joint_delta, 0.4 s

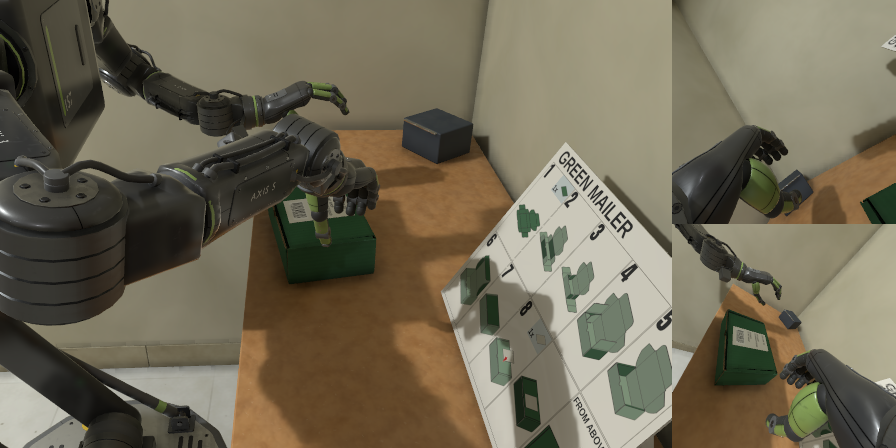R joints 83 60 -93 114 94 -35 -15, 448 -127 968, 9 18 -98, 43 88 20, 52, tips 15 13 124, 21 80 125, 3 81 126, -12 81 122, -28 83 110. L joints 2 53 -37 125 -52 -57 93, 484 265 952, 81 11 -58, -57 -8 -82, 52, tips 15 -14 124, 21 -80 125, 4 -80 126, -12 -80 122, -27 -82 109. Torso joints 443. Base. Camera 364 -867 1422, 10 85 -52, 99 -10 2

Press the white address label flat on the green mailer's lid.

R494514504502509506493501t500500500m500500500r500500500 L501499499500500499499499t500499501r500500500l500500500 B500500500
